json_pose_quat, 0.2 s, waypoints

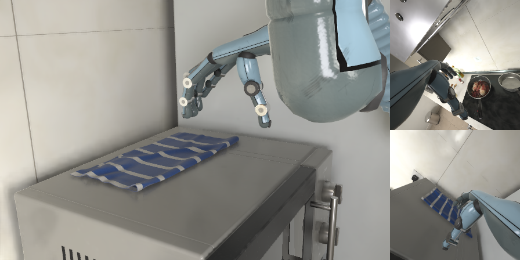R 308 -538 1380, 0 -1 -100, 70 -71 1, 108, tips 16 23 126, 25 155 127, 7 155 128, -11 156 123, -28 156 103. L 514 -19 1520, 0 0 -100, -100 0 0, 108, tips 16 -23 126, 25 -155 127, 7 -155 127, -11 -156 122, -28 -156 103. Camera 485 45 1523, -21 -94 -27, -98 22 -2
{"right": {"position": [0.308, -0.538, 1.380], "rotation": [0.005, 0.926, 0.378, -0.001], "gripper": 0.108, "thumb": [0.016, 0.023, 0.126], "index": [0.025, 0.155, 0.127], "middle": [0.007, 0.155, 0.128], "ring": [-0.011, 0.156, 0.123], "little": [-0.028, 0.156, 0.103]}, "left": {"position": [0.514, -0.019, 1.520], "rotation": [0.001, 0.708, -0.707, 0.000], "gripper": 0.108, "thumb": [0.016, -0.023, 0.126], "index": [0.025, -0.155, 0.127], "middle": [0.007, -0.155, 0.127], "ring": [-0.011, -0.156, 0.122], "little": [-0.028, -0.156, 0.103]}}

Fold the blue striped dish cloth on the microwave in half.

{"right": {"position": [0.309, -0.532, 1.379], "rotation": [0.000, 0.923, 0.384, 0.000]}, "left": {"position": [0.514, -0.019, 1.519]}}
